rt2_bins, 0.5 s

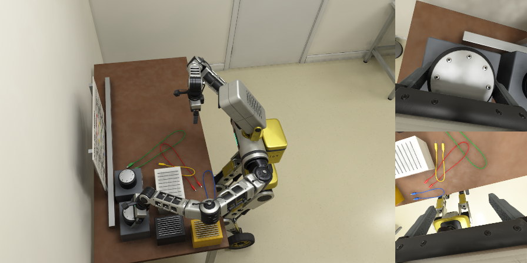R 301 -161 378, 0 0 -100, 0 -100 0, 110. L 648 229 122, 42 1 -91, 2 -100 0, 110. Base. Camera 508 894 1704, -13 -57 -81, -99 16 5

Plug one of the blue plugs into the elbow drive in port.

0 128 128 128 128 128 128 0 129 128 127 127 127 127 58 128 128 128
